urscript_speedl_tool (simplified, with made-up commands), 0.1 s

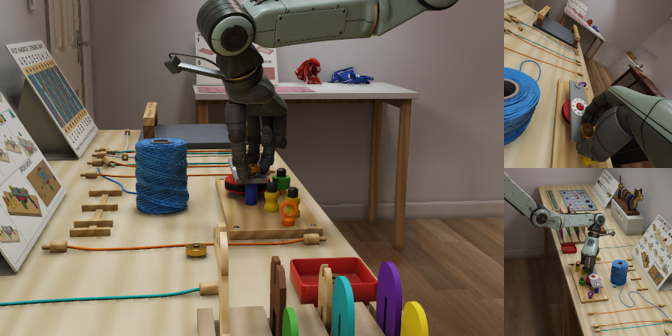R 0 235 1103, 1 100 0, 43 0 90, 36, tips 20 28 149, 31 84 149, 8 84 150, -13 49 79. Camera 318, 0 21 98, 100 -1 0

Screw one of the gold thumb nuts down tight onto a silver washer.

speedl(in_tool([-0.002, 0.003, 0.008, -0.01, -0.02, -1.47]), a=5)
rq_move(173)
set_thumb([0.000, 0.000, 0.000])
set_index([0.000, 0.000, 0.000])
set_middle([0.000, 0.000, 0.000])
set_ring([0.000, 0.000, 0.000])
